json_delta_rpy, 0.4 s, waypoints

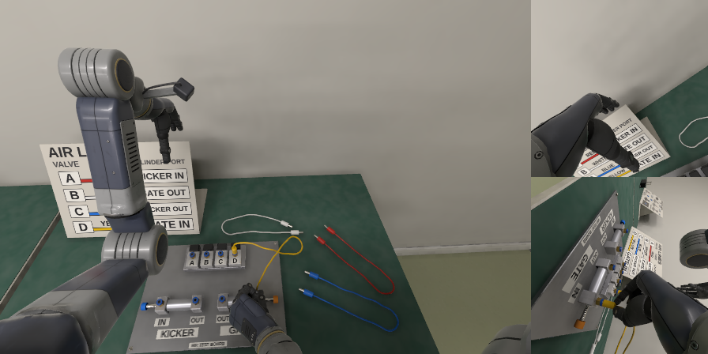R 288 12 88, 76 -22 -61, 29 96 2, 0, tips 12 38 124, 16 55 126, 6 44 71, -10 40 63, -21 39 57. L 559 194 344, 0 0 -100, -100 0 0, 96, tips 15 12 123, 21 -106 124, 4 -106 125, -13 -107 122, -28 -104 102. Base. Camera 110 -3 696, 68 -3 -74, -5 -100 0

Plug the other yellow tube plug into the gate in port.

{"right": {"position": {"x": 0.6, "y": -1.8, "z": -0.1}, "rotation": {"roll": -0.4, "pitch": 0.4, "yaw": -0.4}, "thumb": {"thumb_x": 3.7, "thumb_y": 1.0, "thumb_z": 0.0}, "index": {"index_x": 0.3, "index_y": -3.0, "index_z": -1.3}, "middle": {"middle_x": 0.0, "middle_y": 0.0, "middle_z": 1.5}, "ring": {"ring_x": 0.0, "ring_y": 0.1, "ring_z": 0.6}, "little": {"little_x": 0.0, "little_y": 0.0, "little_z": 0.9}}, "left": {"position": {"x": 0.7, "y": -0.2, "z": -0.2}}, "base": {"forward": 0.1, "left": 0.1, "turn_left": 0.0}}
